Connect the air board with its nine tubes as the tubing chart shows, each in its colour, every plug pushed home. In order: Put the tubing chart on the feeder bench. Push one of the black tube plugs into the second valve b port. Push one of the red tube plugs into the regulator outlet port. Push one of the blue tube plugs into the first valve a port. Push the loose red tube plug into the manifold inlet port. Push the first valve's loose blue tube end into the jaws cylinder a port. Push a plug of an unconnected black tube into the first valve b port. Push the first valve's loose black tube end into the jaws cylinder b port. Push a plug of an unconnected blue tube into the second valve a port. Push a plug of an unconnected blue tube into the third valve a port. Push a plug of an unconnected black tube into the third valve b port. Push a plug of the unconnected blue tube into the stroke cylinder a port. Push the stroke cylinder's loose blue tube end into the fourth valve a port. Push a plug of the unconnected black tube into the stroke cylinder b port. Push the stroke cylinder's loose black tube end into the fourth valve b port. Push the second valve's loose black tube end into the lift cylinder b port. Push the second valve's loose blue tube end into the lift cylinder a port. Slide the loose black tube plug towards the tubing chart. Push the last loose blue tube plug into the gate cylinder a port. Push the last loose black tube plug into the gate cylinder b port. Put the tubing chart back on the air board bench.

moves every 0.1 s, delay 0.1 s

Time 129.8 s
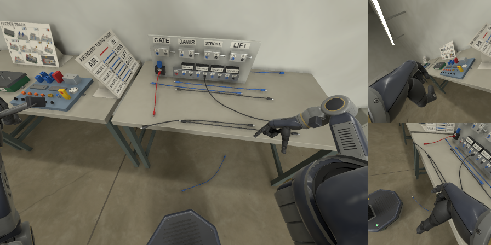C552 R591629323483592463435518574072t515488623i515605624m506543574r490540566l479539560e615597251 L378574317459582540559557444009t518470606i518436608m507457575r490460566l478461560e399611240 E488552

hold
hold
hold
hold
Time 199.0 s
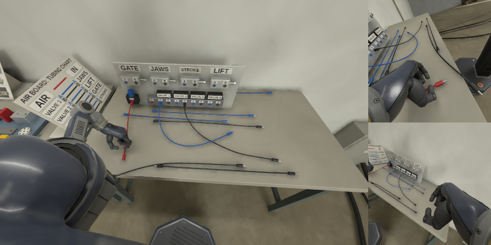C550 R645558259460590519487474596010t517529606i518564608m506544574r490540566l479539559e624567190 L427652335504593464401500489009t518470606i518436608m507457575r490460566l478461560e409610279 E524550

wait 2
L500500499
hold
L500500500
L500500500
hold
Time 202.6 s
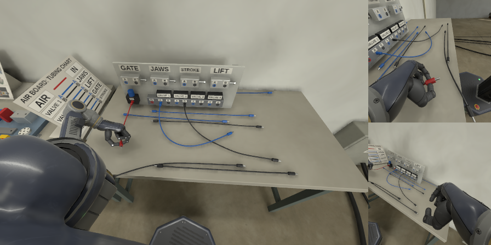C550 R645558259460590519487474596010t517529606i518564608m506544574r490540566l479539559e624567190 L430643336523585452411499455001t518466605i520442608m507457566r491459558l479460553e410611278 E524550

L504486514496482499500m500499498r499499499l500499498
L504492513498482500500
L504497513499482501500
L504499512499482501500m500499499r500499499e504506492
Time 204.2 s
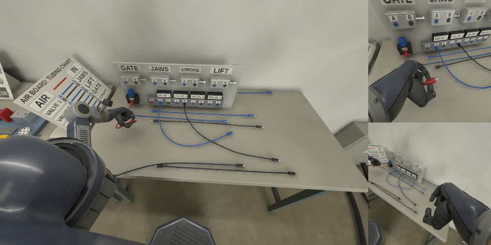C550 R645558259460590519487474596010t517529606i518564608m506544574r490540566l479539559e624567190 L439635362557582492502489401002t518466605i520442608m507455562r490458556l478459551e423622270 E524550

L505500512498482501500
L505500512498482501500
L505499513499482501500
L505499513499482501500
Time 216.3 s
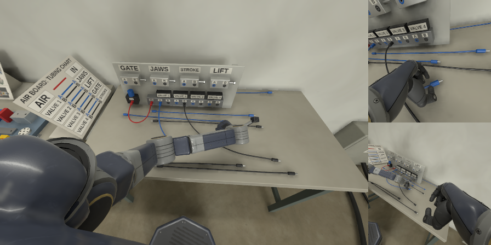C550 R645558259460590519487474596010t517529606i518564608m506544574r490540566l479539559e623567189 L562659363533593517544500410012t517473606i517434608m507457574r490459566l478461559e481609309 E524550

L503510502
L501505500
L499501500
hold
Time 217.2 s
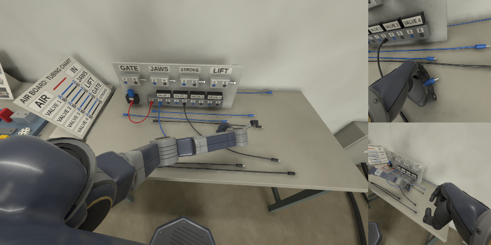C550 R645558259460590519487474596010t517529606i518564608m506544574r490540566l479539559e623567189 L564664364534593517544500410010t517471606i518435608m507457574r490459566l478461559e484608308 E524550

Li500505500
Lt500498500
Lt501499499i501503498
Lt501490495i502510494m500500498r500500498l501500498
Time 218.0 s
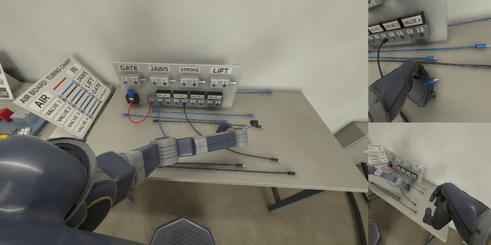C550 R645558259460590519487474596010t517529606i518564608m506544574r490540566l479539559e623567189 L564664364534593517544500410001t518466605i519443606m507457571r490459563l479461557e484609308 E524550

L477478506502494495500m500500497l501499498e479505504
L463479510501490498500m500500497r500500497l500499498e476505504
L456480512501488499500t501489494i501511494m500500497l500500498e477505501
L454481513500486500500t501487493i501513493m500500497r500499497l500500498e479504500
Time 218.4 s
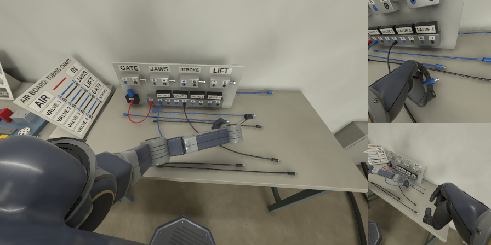C550 R645558259460590519487474596010t517529606i518564608m506544574r490540566l479539559e623567189 L555655367538590523551500414002t518466606i520443607m507457568r490459560l479460555e474611309 E524550

L453481515500486500500t502485492i502514492m500500497r500499497l500499498e481503501
L453481515499486500500t502483490i503516490m500499498l500499498
L452481514499486501500t503481488i502518488m500499498r500499498
L452480514500486501500t503479487i503519487m500499499r500499499l500499499
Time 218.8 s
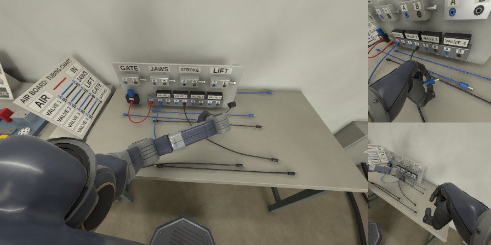C550 R645558259460590519487474596010t517529606i518564608m506544574r490540566l479539559e623567189 L535647373533589530568499427001t517466606i520443607m507456564r490459557l478459552e465614309 E524550

L453479514500486501500e486498503
L454480514499486500500r500499499e486495505
L453480514500486500500t504480487e487495505
L452481514500486501500t504481488i504518488e488496505
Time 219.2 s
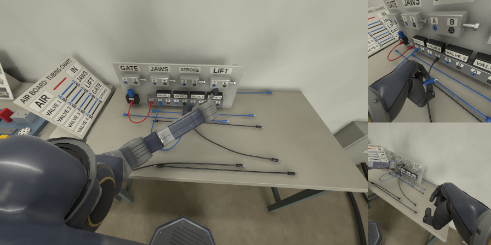C550 R645558259460590519487474596010t517529606i518564608m506544574r490540566l479539559e623567189 L514638380525590536583499444001t517465606i519443607m507455563r490458556l478458551e458614309 E524550

L453481514499486501500t503486492i503515492m500499499r499499499l500499499e489495506
L453480514499486500500t502490495i502511495m500499498e489492507
L453480515500486500500t501492496i502509496m500499499e489491508
L453480515500486501500i502510494e490490509
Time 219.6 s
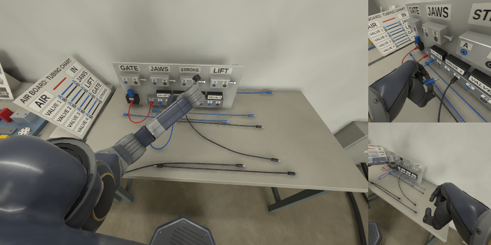C550 R645558259460590519487474596010t517529606i518564608m506544574r490540566l479539559e623567189 L492629387517590540593499463002t518466606i518443608m507455562r490457555l478457550e452611311 E524550

L452481514500486501500t501491495m500500501l501501500e490489509
L453481514500486501500e489488509
L457483516500488500500e492486511
L465486519499490500500e496484512
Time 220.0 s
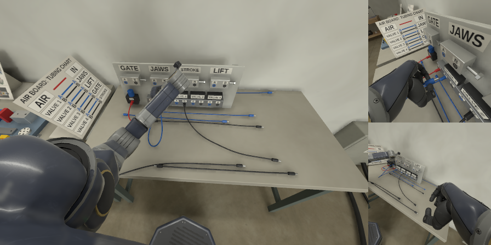C550 R645558259460590519487474596010t517529606i518564608m506544574r490540566l479539559e623567189 L472621394507590542599500484003t518466606i518443608m507454562r489457555l478458550e447607315 E524550

L480491521500494500500e501484513
L493496520
L498499512
L499499503500500501500r500500501l500500501
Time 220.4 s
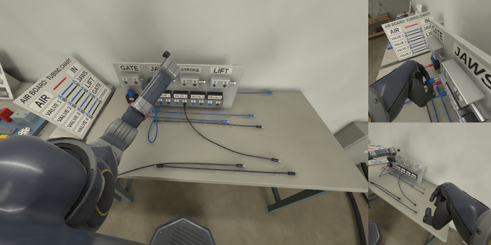C550 R645558259460590519487474596010t517529606i518564608m506544574r490540566l479539559e624567189 L462617403503591542600500493003t518466606i518443608m507454562r489457555l478458550e447600320 E524550

hold
hold
hold
hold
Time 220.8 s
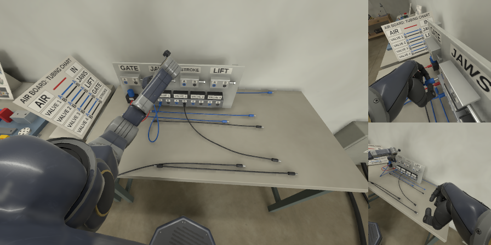C550 R645558258460590519487474596010t517529606i518564608m506544574r490540566l479539559e623567189 L462617404502591542600501493003t518466606i518443608m507454562r490457556l478458551e447600321 E524550

hold
hold
hold
hold
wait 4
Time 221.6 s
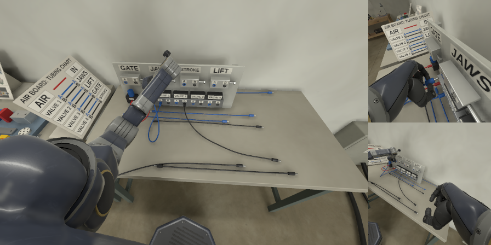C550 R645558258460590519487474596010t517529606i518564608m506544574r490540566l479539559e623567189 L462617404502591542600501493003t518466606i518443608m507454562r490457556l478458551e447600320 E524550

L498502503
L497505506
L498504505
L499500504
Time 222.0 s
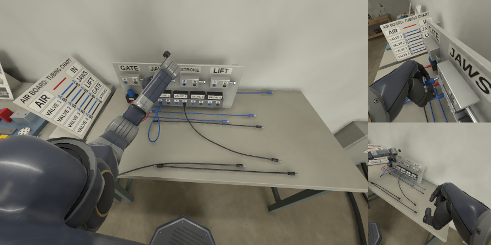C550 R645558258460590519487474596010t517529606i518564608m506544574r490540566l479539559e623567189 L461618406502591542600501493003t518466606i518443608m507454562r490457556l478458551e447599321 E524550

L499498503
L499498502
L499499502
L499500502t499491496
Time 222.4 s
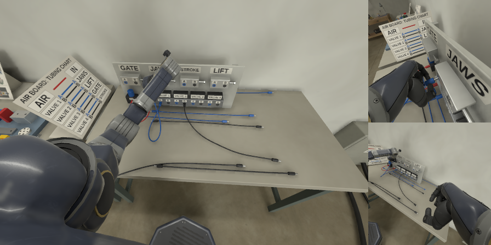C550 R645558258460590519487474596010t517529606i518564608m506544574r490540566l479539559e623567189 L461618407502591542600501493003t518466606i518443608m507454562r490457556l478458551e448598321 E524550

L499498502
L500497502t501489494i503513492
L500497502t501487493i503514491
L500497503t502485491i504516489
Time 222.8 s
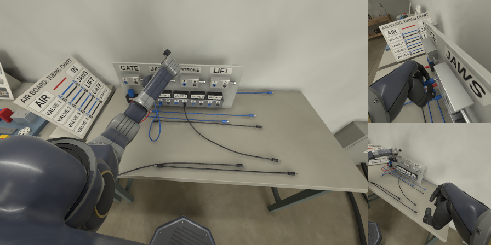C550 R645558259460590519487474596010t517529606i518564608m506544574r490540566l479539559e623567189 L462617408502591542600501494003t517466606i518442608m507454562r490457556l478458551e448597322 E524550

Lt502482490i504518488
Lt503481489i505520486
Lt503480488
hold
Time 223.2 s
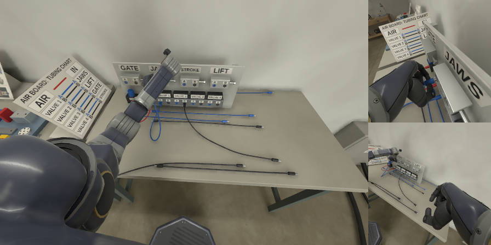C550 R645558259460590519487474596010t517529606i518564608m506544574r490540566l479539559e624567189 L462617408502591542600501494002t517466606i519443607m507454562r490457556l478458551e449597323 E524550

hold
L501498502501499500500
L501498505
L501497506
L502497507500500499500
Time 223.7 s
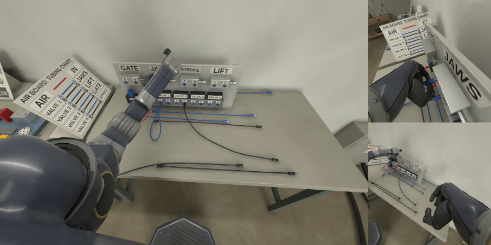C550 R645558259460590519487474596010t517529606i518564608m506544574r490540566l479539559e624567189 L462617409501591542600501495002t516465605i519443607m507454562r490457556l478458551e450596323 E524550

L502497509
L502496509
L501497508
L501498507
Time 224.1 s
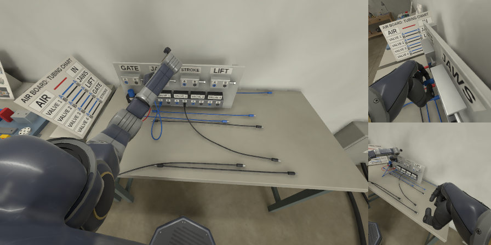C550 R645558259460590519487474596010t517529606i518564608m506544574r490540566l479539559e624567190 L462617411502591541600500496002t516465605i518443607m507454562r490457556l478458551e451594325 E524550

hold
L501499506
L502498507
hold
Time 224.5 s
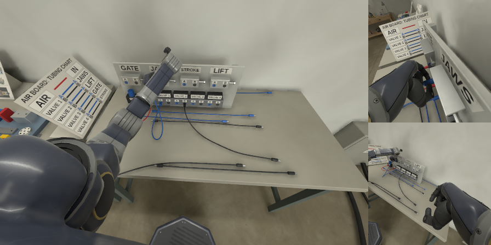C550 R645558259460590519487474596010t517529606i518564608m506544574r490540566l479539559e624567191 L462617412502591542600500496001t515465605i518442607m507454562r490457556l478458551e451594326 E524550

L502497506
L501497505
L500498501
L500499497
L500499497
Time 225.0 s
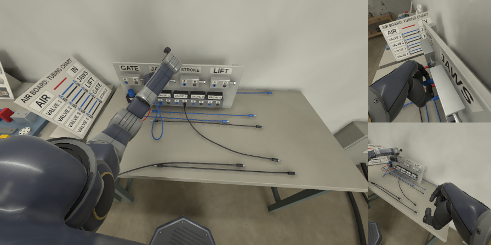C550 R645558259460590519487474596010t517529606i518564608m506544574r490540566l479539559e624567190 L462617412502591542600500496001t515465605i518442607m507454562r490457556l478458551e451595325 E524550

hold
L500499498
hold
Lt503484492i503516491
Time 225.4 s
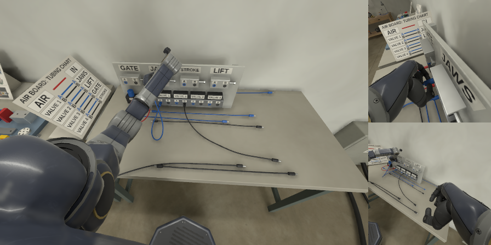C550 R645558258460590519487474596010t517529606i518564608m506544574r490540566l479539559e624567189 L462617410502591542600500496002t516465605i518443607m507454562r490457556l478458551e450595323 E524550

Lt501494497i501506497
Lt500501500i500499500
Lt500502500i500499499
Lt500504499i500498499
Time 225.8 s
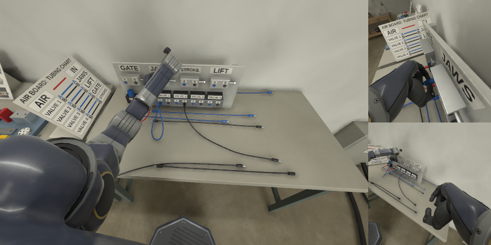C550 R645558258460590519487474596010t517529606i518564608m506544574r490540566l479539559e623567189 L462617410502591542600500495004t516466606i518441608m507454562r490457556l478458551e450595324 E524550

Lt500504499i500497499
Lt499504500
Lt500501500
Li499498500m500501503r500502502l501501502
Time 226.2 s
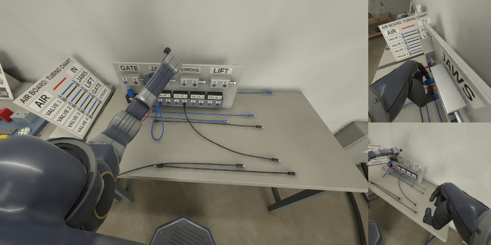C550 R645558258460590519487474596010t517529606i518564608m506544574r490540566l479539559e623567189 L462617410502591542600500495010t516471605i518437607m507454562r490457556l478458551e450595324 E524550

Lt501499501m500501506r500501503l500501503
L498498499t501500501r500502507l501502506
L498488494t501500501i500500501m499500506r500500504l500501503
L500479488500501500500m499500505r500500504
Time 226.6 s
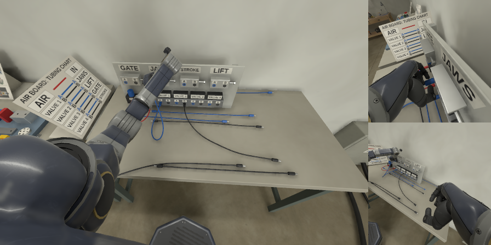C550 R645558258460590519487474596010t517529606i518564608m506544574r490540566l479539559e623567189 L462616410502591542600500495010t517470606i518436607m507455568r490459561l478460555e450595324 E524550

L508480480500504500500m500501505r500500502l500500502
L518487473500508501500m500500502e494508494
L527501470500513501500m500500502r500500502
L533512470499516500500m500500501r500500502l501500501
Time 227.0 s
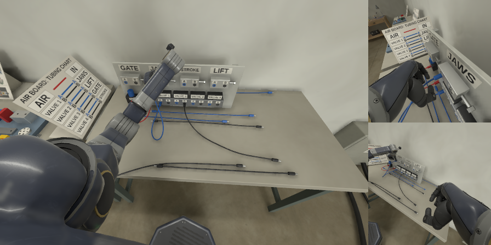C550 R645558258460590519487474596010t517529606i518564608m506544574r490540566l479539559e623567189 L468609400505591542599501486009t517470606i518436608m506456573r490459564l478460558e448597322 E524550

L535516469499516500500l501500501
L535516468499517501500r500501501e501518484
L535516467499517501500e500516485
L534516467499517500500l500501501e501516485
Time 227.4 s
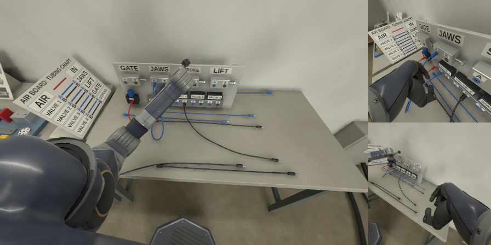C550 R645558259460590519487474596010t517529606i518564608m506544574r490540566l479539559e623567189 L484616386515591538592502461009t517470606i518436608m506456574r490459566l479460559e448607315 E524550

L534516467499517500500e503516485
L534516468499517500500e503514485
L534518469499516500500e503513485
L534519468499516500500e504512485
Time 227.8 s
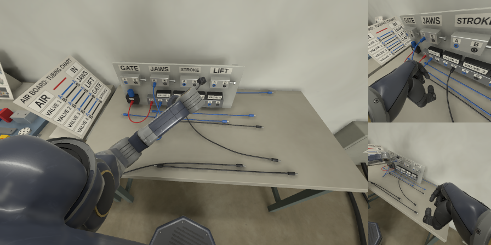C550 R645558259460590519487474596010t517529606i518564608m506544574r490540566l479539559e623567189 L501623372523592532579502438009t517470606i518436608m506456574r490460566l478461560e448614308 E524550

L534519468499517500500e504511486
L535518468499517500500e504509489
L536516468500517500500e506507492
L536514468500517500500e508505494
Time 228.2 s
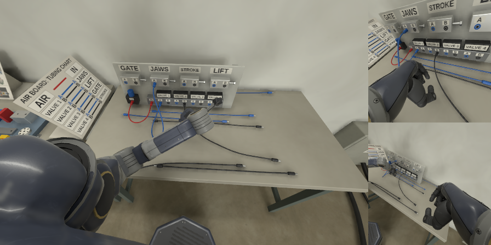C550 R645558259460590519487474596010t517529606i518564608m506544574r490540566l479539559e623567189 L517632357530592525560502420009t517470606i518436608m506456574r490460566l478461560e450619302 E524550

L536514468499517500500e508504495
L535515468499517500500e509503496
L534516469499516500500e509502497
L534517469499516500500e510501498
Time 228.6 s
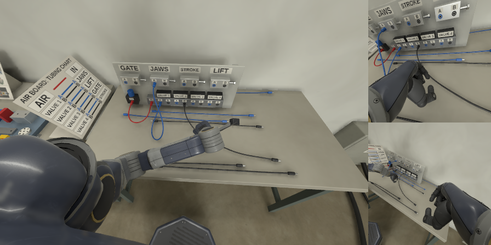C550 R645558259460590519487474596010t517529606i518564608m506544574r490540566l479539559e623567190 L534639343534593515538501407009t517470606i518436608m506456574r490460566l478461560e453620300 E524550

L535517468499517500500e511501499
L535516468500517500500e512500501
L534515469500517500500e514498503
L533514470499516500500e516497504
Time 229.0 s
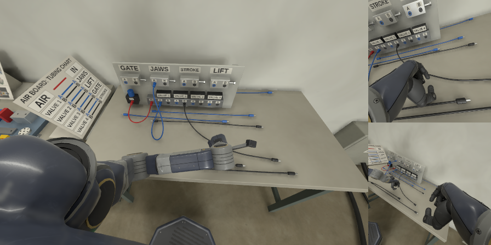C550 R645558259460590519487474596010t517529606i518564608m506544574r490540566l479539559e623567190 L550646328536593505513501401009t517470606i518436608m506456574r490460566l478461560e458621299 E524550

L528512474499513500500e515497503
L520508481500509500500e512497503
L510504491500505500500
hold
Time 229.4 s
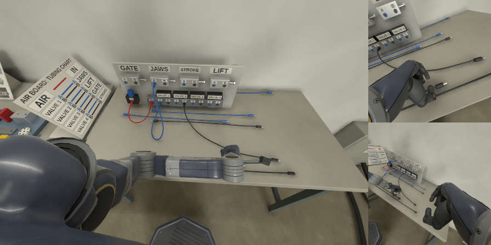C550 R645558259460590519487474596010t517529606i518564608m506544574r490540566l479539559e623567190 L562651318536593498495500400009t517470606i518436608m506456574r490460566l478461560e465620301 E524550

hold
L498499499500500499500
hold
L499502500
